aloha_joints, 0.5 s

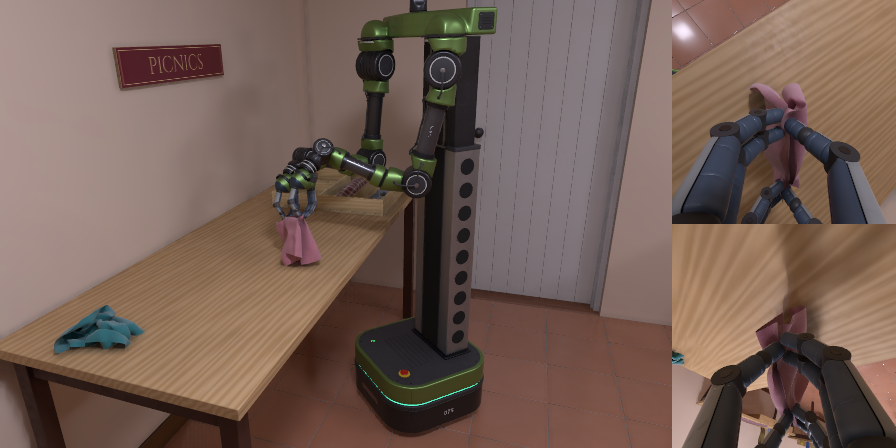R joints -16 -1 109 5 -51 -163, 552 -35 138, 21 35 -91, -97 -5 -24, 0, tips 0 -8 145, 12 5 146, -12 4 147. L joints -34 5 108 -44 -76 -154, 533 75 176, 22 35 -91, 97 3 24, 0, tips 0 9 144, 12 -8 145, -12 -5 146. Torso joints 708. Base. Camera 1087 1612 726, -38 -86 -34, -91 41 -3
[-0.593, 0.094, 1.891, -0.771, -1.328, -2.682, 0.00, 0.000, 0.009, 0.144, 0.012, -0.008, 0.145, -0.012, -0.005, 0.146, -0.284, -0.013, 1.901, 0.093, -0.892, -2.844, 0.00, 0.000, -0.008, 0.145, 0.012, 0.005, 0.146, -0.012, 0.004, 0.147, 0.708, 0.000, 0.000, 0.000]

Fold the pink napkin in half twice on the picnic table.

[-0.638, -0.015, 1.934, -0.824, -1.295, -2.522, 0.00, 0.000, -0.003, 0.139, 0.012, -0.001, 0.142, -0.012, 0.005, 0.141, -0.331, -0.111, 1.938, 0.038, -0.802, -2.877, 0.00, 0.000, 0.007, 0.138, 0.012, -0.007, 0.141, -0.012, -0.009, 0.141, 0.708, 0.000, 0.000, 0.001]
